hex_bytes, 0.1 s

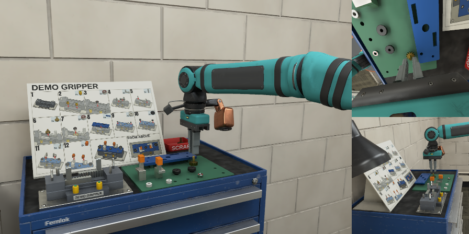R 59 272 924, 0 100 0, -43 0 90, 13. Camera 323, 0 18 98, 100 -1 0

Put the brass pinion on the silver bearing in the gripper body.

800800800800800800E2A
